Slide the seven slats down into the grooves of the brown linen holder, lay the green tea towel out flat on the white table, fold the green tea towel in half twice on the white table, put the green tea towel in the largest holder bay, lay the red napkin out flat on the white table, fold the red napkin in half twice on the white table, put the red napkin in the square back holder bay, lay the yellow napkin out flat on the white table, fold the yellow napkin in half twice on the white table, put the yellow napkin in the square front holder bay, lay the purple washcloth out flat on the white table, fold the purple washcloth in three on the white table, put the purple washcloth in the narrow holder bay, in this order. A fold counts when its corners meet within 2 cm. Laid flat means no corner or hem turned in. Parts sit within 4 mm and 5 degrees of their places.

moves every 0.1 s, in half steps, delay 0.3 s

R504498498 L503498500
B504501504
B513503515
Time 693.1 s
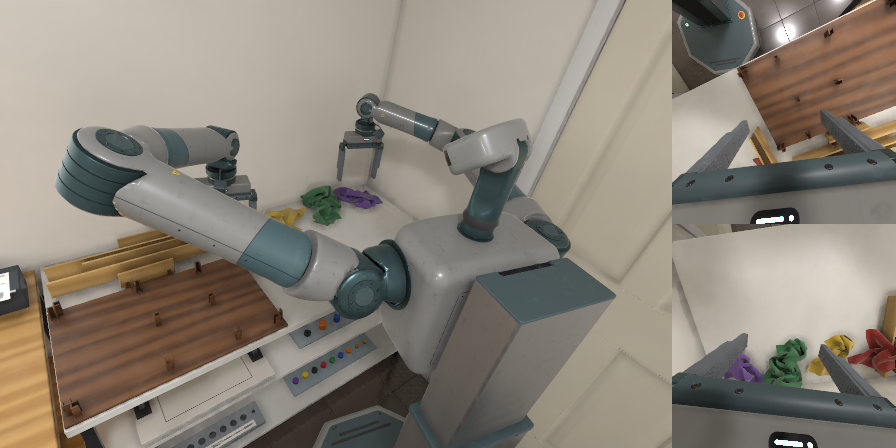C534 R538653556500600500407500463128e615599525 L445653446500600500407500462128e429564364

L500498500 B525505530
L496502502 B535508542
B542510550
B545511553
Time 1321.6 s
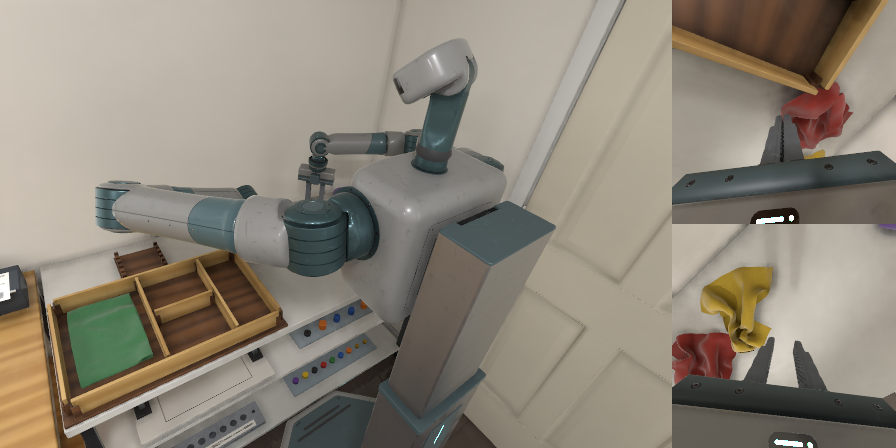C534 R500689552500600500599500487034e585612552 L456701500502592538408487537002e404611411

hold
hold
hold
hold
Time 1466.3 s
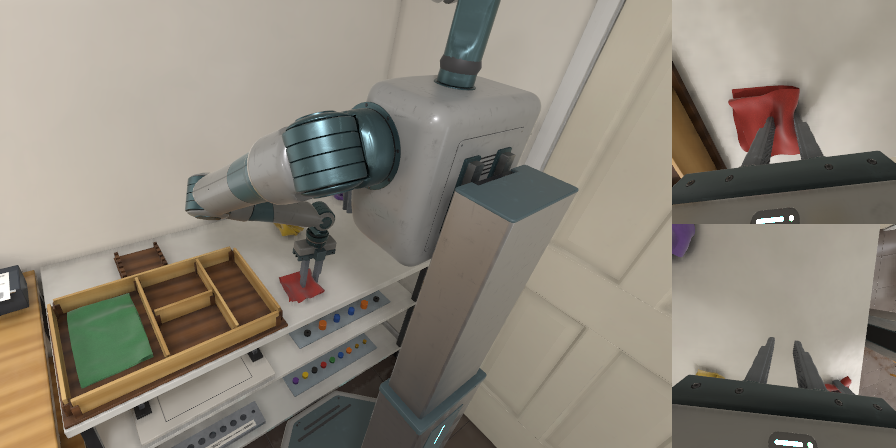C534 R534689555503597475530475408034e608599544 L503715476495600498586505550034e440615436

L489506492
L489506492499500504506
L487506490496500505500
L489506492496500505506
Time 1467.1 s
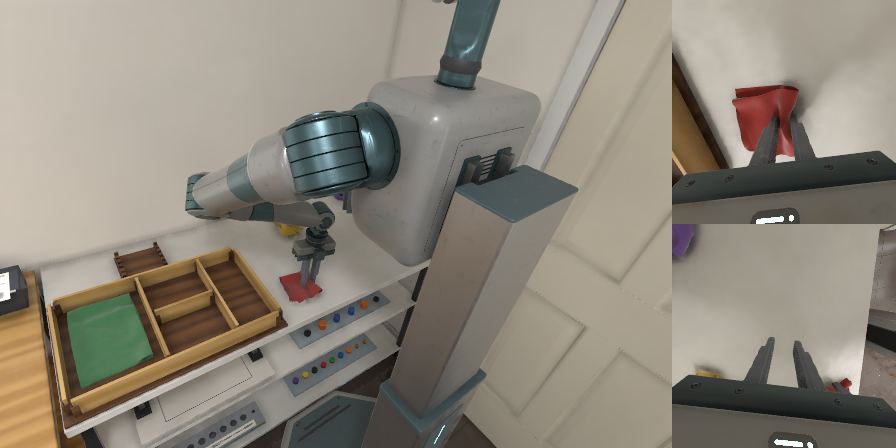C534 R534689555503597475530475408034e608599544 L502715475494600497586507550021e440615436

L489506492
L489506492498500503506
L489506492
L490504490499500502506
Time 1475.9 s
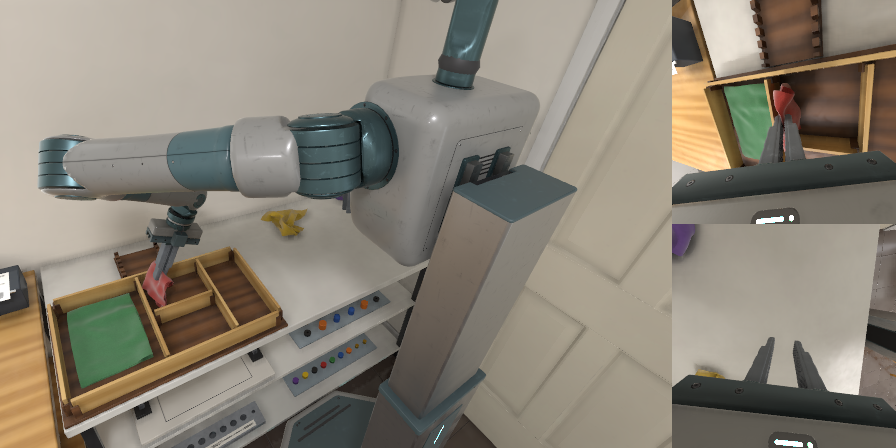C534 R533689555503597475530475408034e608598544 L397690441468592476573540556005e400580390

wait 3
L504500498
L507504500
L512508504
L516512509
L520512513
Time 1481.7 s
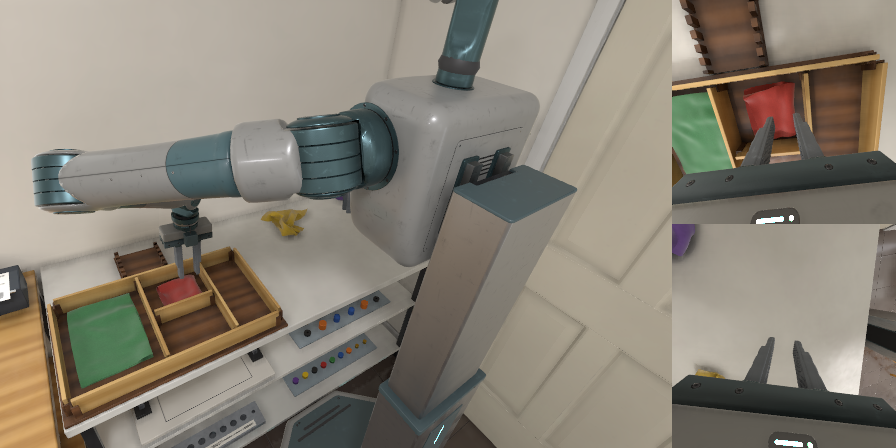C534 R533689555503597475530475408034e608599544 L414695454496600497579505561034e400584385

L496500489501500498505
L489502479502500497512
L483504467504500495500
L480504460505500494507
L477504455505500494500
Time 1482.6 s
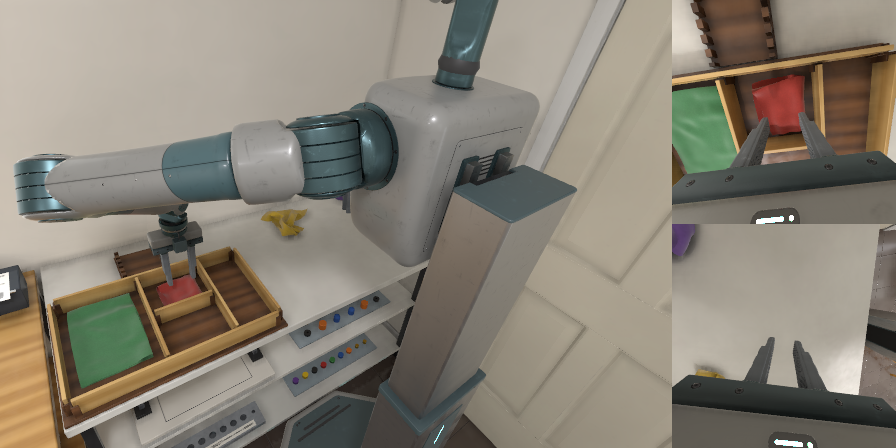C534 R533688555503597475530475408034e609599544 L410696447500600500579500561061e400582377

L482502464504500495500
L490500477
L494500488
hold
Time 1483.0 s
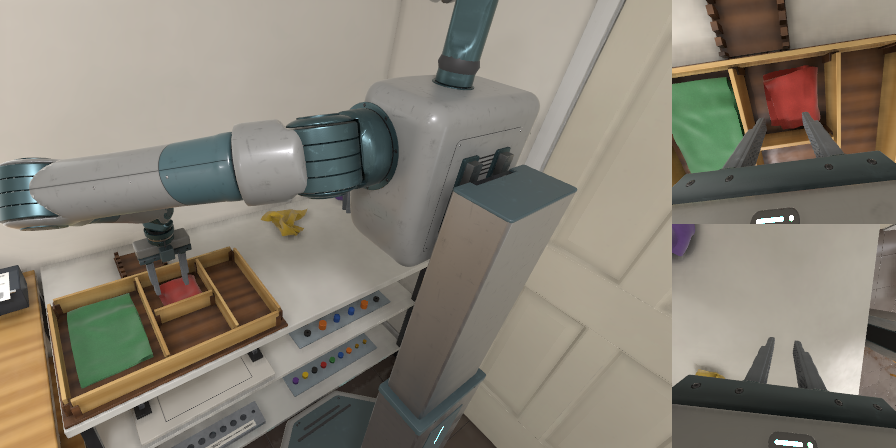C534 R533689555503597475530475408034e608599544 L406697440503600503579496561065e399581369

hold
hold
hold
L518502503501500498485
L531506509502500497464
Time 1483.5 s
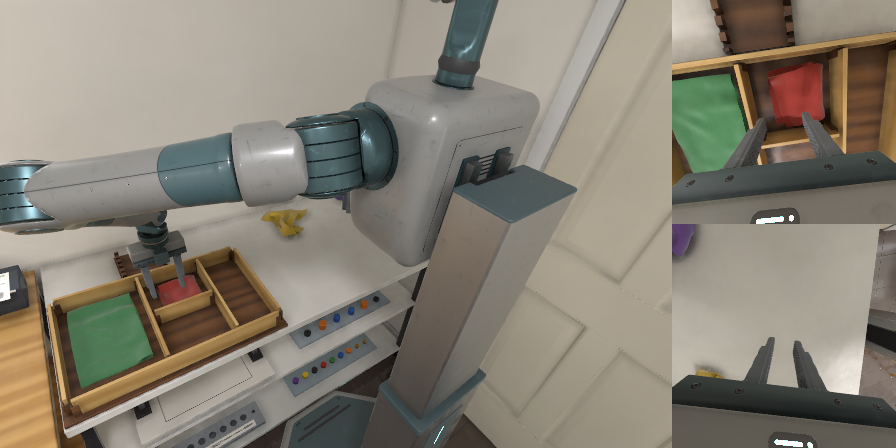C534 R533689555503597475530475408034e608599544 L405697438505600504579494561065e399580366

L548510516505500494500
L555512520506500495460
L560514523508500493460
L560514523506500492461
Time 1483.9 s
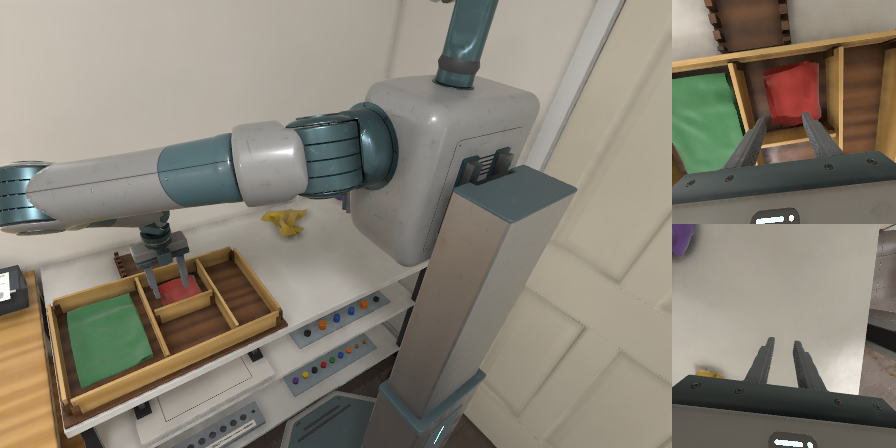C534 R533688555503597475530475408034e608599544 L407698438505600504579493561065e399581366

L551516522505500494500
L541520516
L530524513
L524524511
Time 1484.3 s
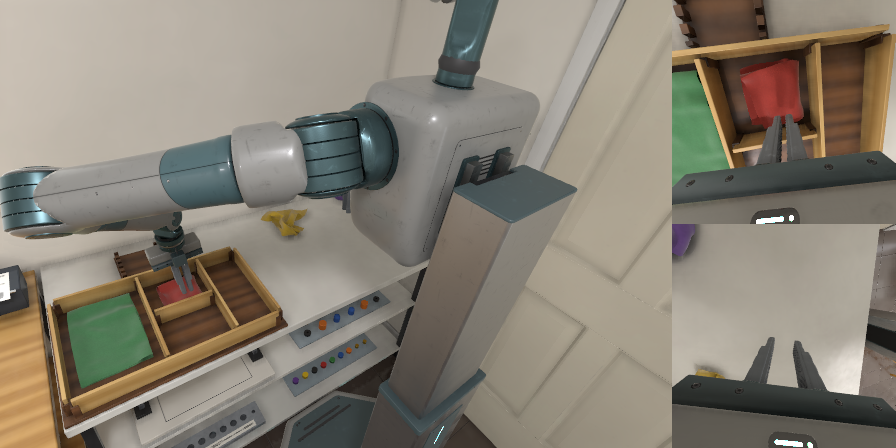C534 R533688555503597475530475408034e608599544 L417701443510599508579487560002e400584368

L518524509
L517522508
L509518504
L501514498
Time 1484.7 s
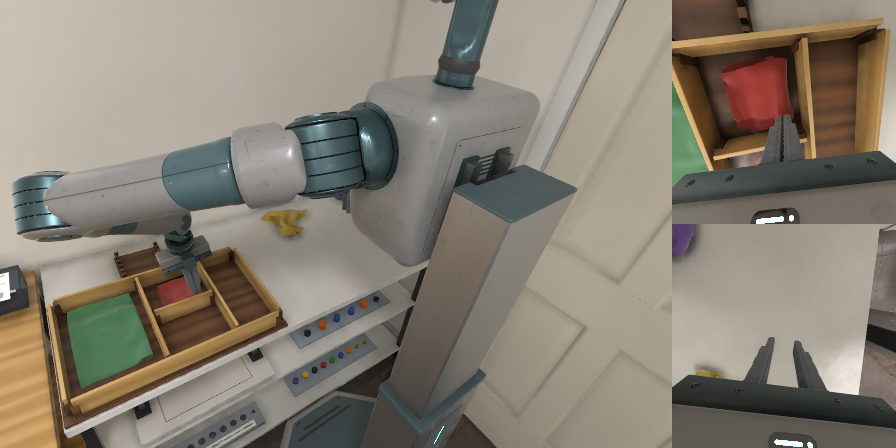C534 R533689555503597475530475408034e608599544 L422705445511599509579486560002e401587372

L498510496
L496508495
L496508495
L495508494
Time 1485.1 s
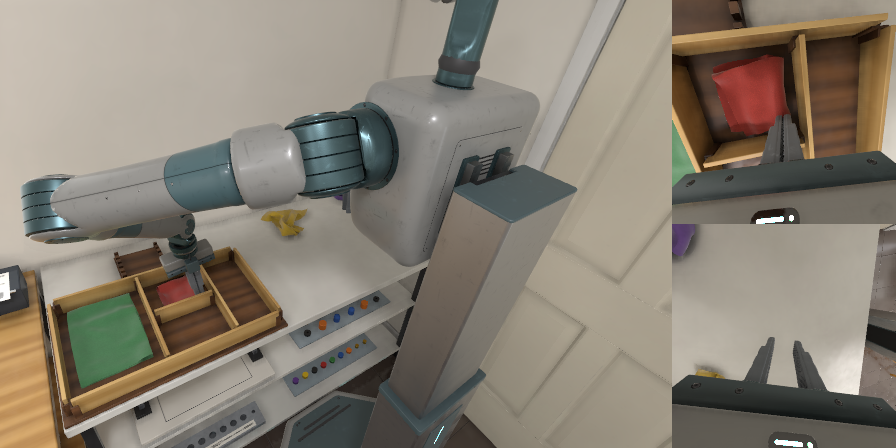C534 R533689555503597475530475408034e608599544 L423708446511599509579486560002e402590374

L492506491
L490504490
L487502490e497494500
L486500489
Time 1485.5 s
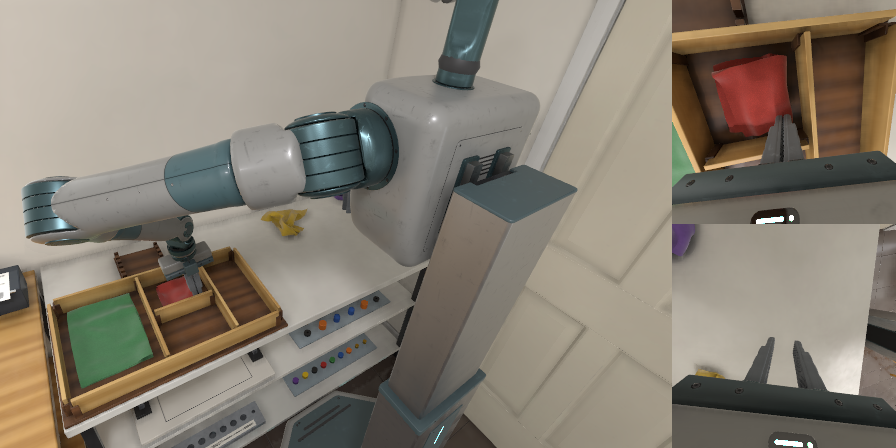C534 R533688555503597475530475408034e608599544 L422710445511599509579486560002e402590373

L486500489
L486500489
L486500489
L484498488
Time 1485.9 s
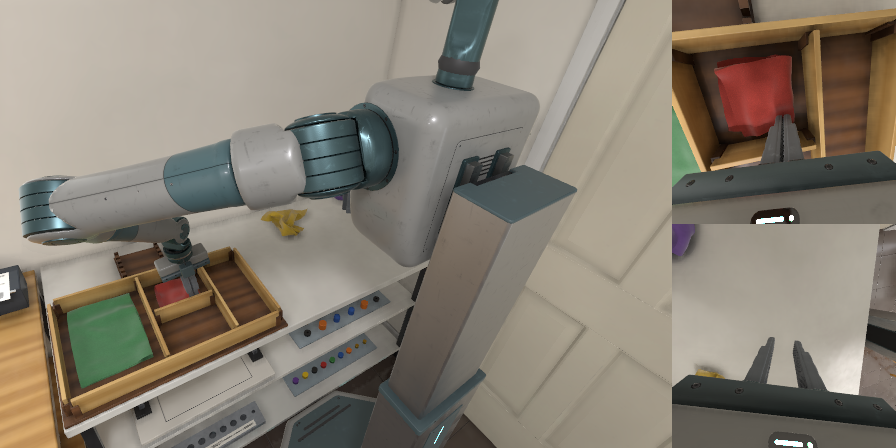C534 R533689555503597475530475408034e608599544 L420710444511599509579486560002e402590373

L484498488
L484498488
L484498488
L484498488
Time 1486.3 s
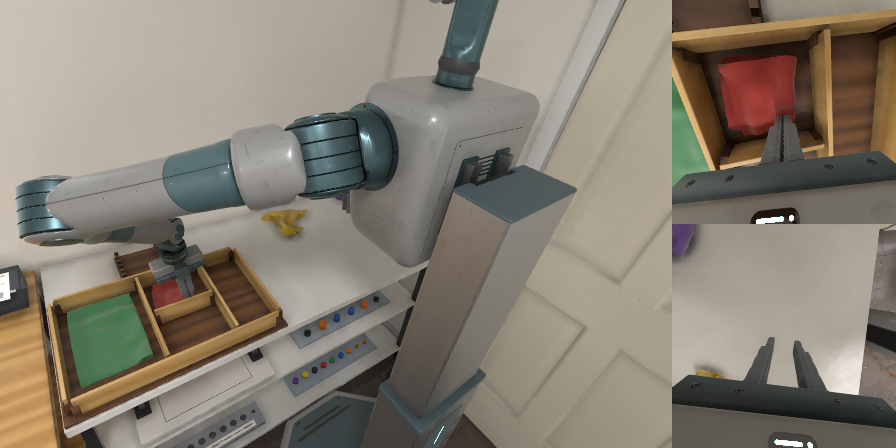C534 R533688555503597475530475408034e608599544 L418711442511599509579486560002e402589371

L484498488
L484498488
L481498488
L481498488
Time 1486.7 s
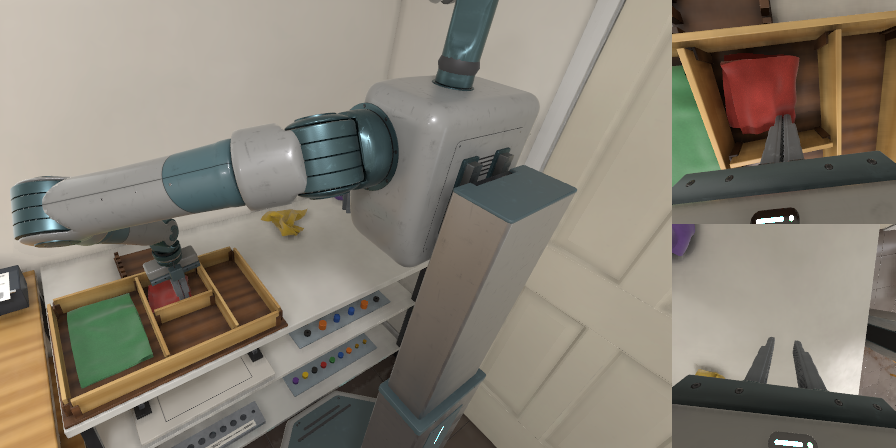C534 R533688555503597475530475408034e608599544 L414710440511599509579486560002e402589370

L484500488
L484500488
L484498488
L484498488
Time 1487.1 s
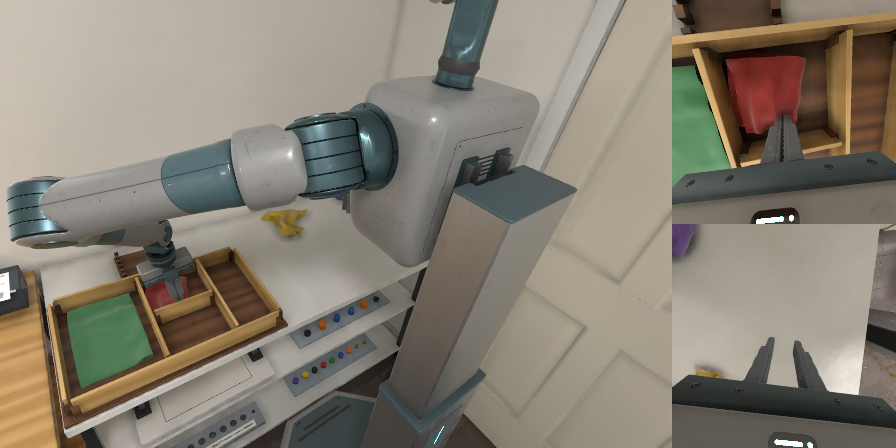C534 R533688555503597475530475408034e608599544 L411710439511599509579486560002e401588368

L484498488
L484498488
L484496488
L487494490
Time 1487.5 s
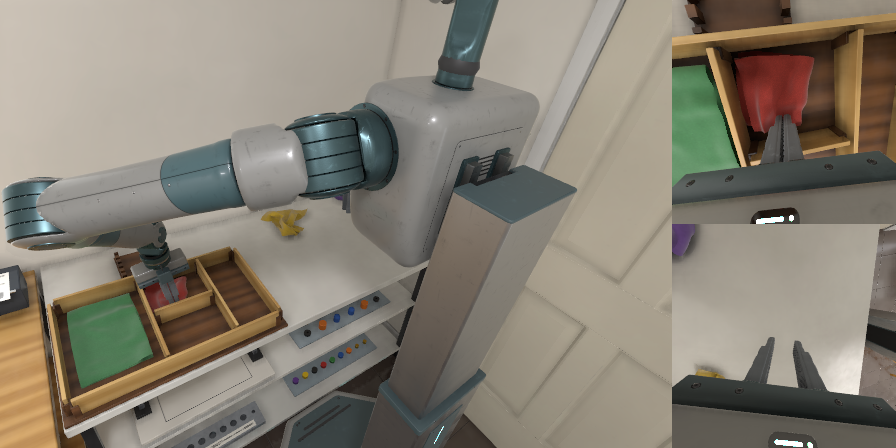C534 R533688555503597475530475408034e608599544 L408711437511599509579486560002e401587367

L493488492
L498480496
L500476497
L500476497500500500507
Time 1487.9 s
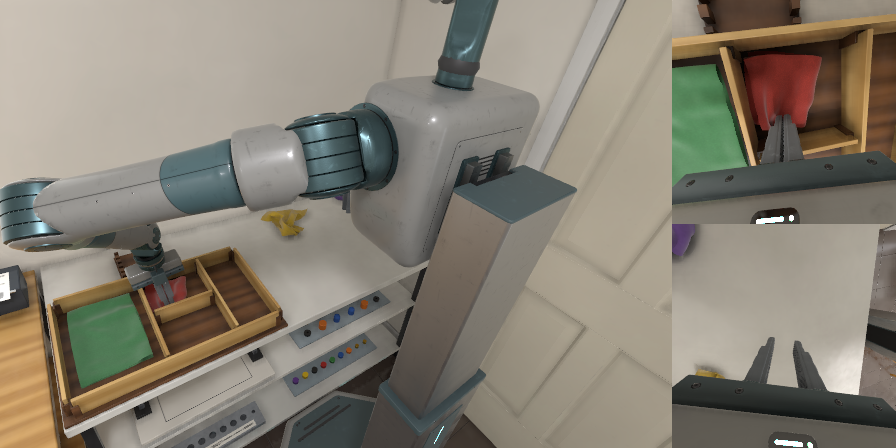C534 R533688555503597475530475408034e608599544 L406710435511599509579486560002e401587365

L498476499
L500476500499500502514
L502474504498500503500
L502474507496500505516
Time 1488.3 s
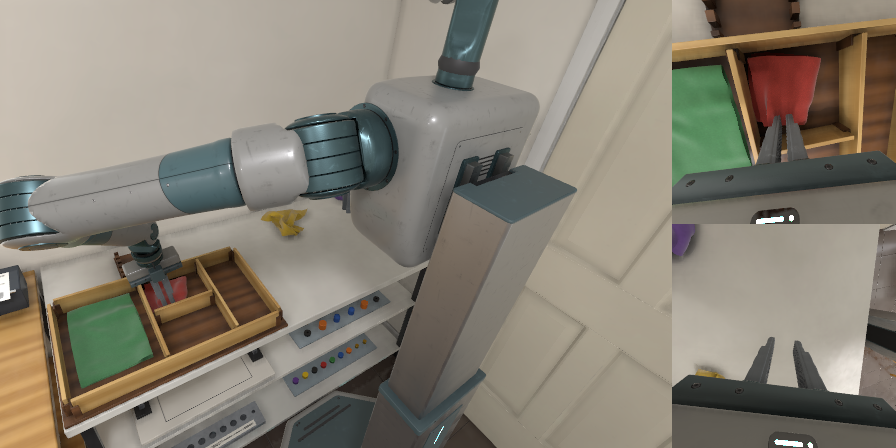C534 R533688555503597475530475408034e608599544 L405707434511599509579486560008e401585363

L504474508496500505500e495486516
L503474510496500505515
L503474510495500506500
L504474508495500506511
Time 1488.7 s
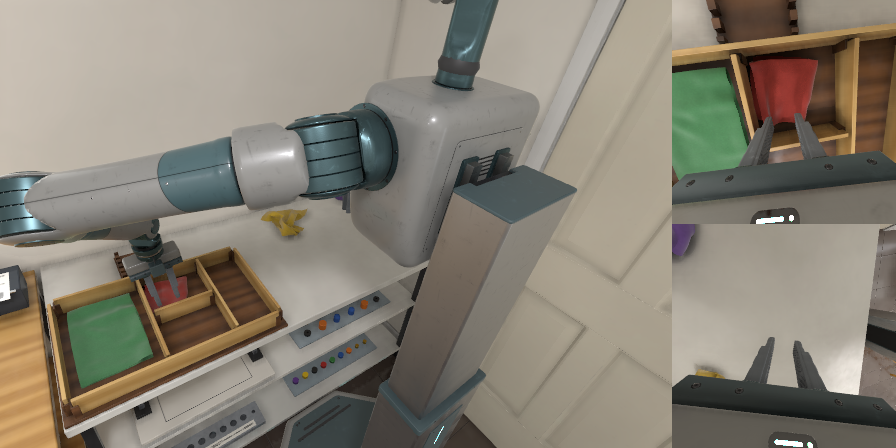C534 R533688555503597475530475408034e608599544 L405703435509599508579488560039e400583363

L504474508
L504478505496500505500
hold
hold
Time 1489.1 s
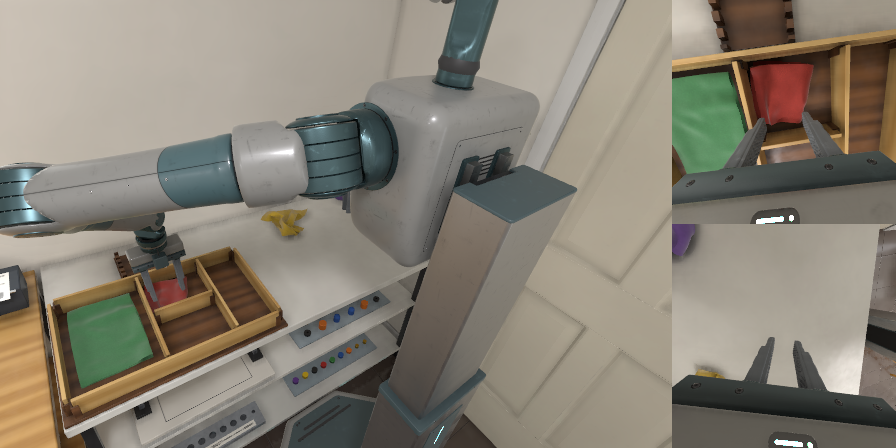C534 R533689555503597475530475408034e608599544 L405699437506600505579492561065e400581365

hold
hold
L495496496
L487494490
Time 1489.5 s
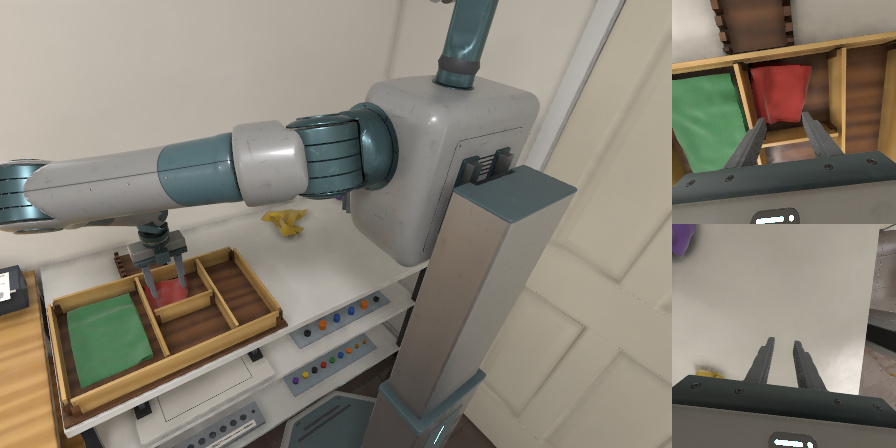C534 R533689555503597475530475408034e608599544 L405697438504600504579494561065e399580366

L479492484
L477492480
L479492481
L482492484
L487494490
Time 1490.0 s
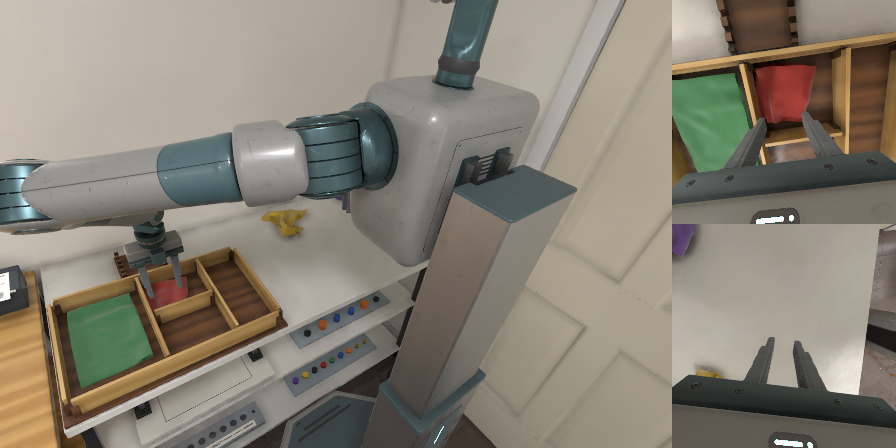C534 R533689555503597475530475408034e608599544 L403696436504600504579494561065e399579365

hold
hold
L501498498
hold
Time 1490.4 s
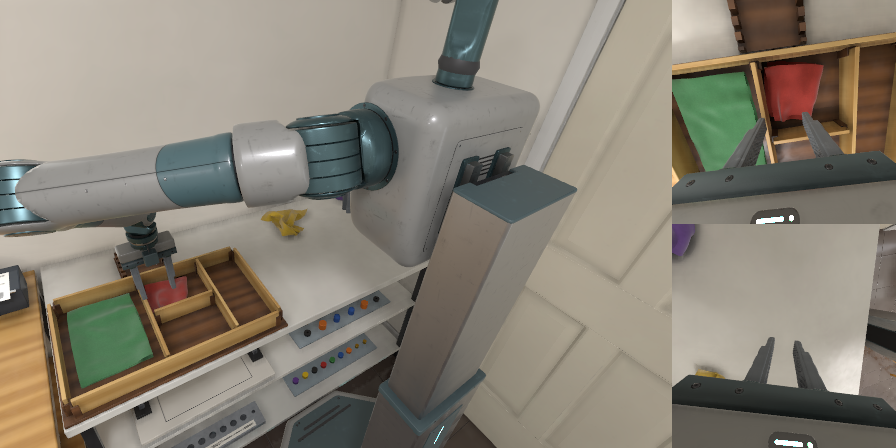C534 R533688555503597475530475408034e608599544 L400695434504600504579494561065e399578362

hold
L504508495493500510480
L506518495487500517460
L508528496479500527467
L508532493477500530482
L506532495477500530500
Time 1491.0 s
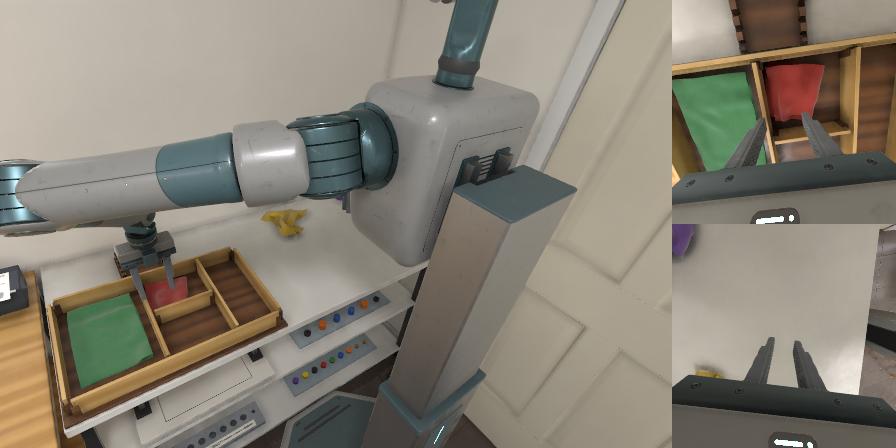C534 R533688555503597475530475408034e608599544 L400695434504600504579495561064e399578362

L504532495482500527500
L502532497
L501532496
L501530496498500503500
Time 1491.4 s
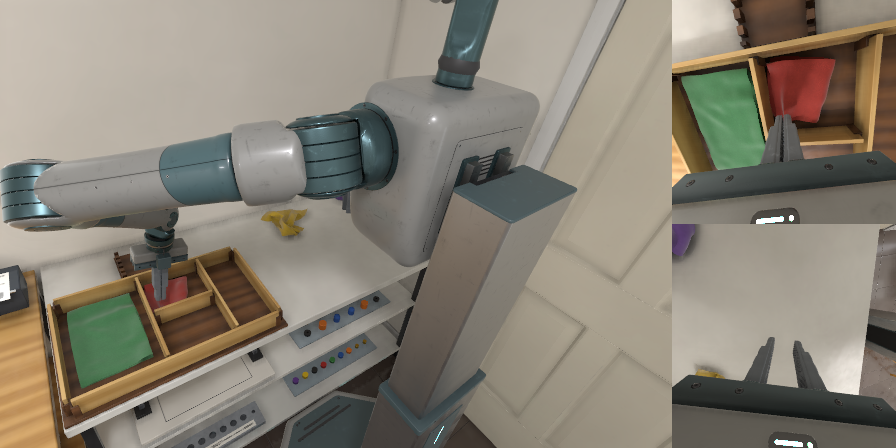C534 R533689555503597475530475408034e608599544 L401701433488599491578515560002e400583372

L498526496
L498522496
L498518496
L500514497
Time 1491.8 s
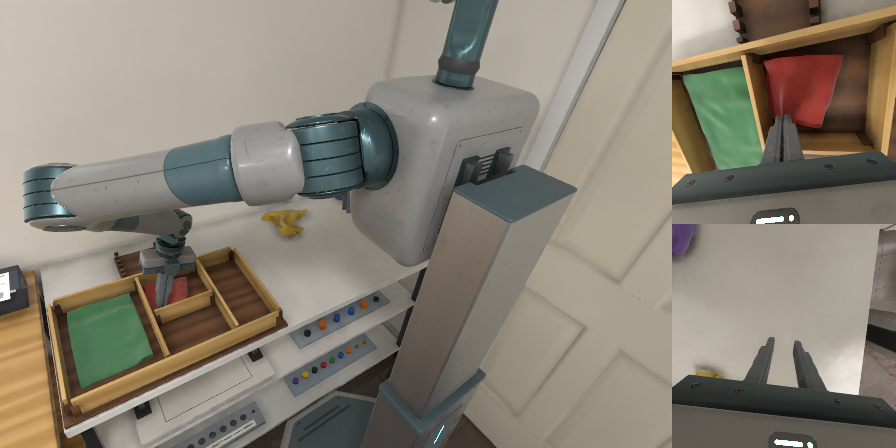C534 R533688555503597475530475408034e608599544 L401707432481597486577524559002e401587377

L500510497
L500508497
L497506498
L495504496
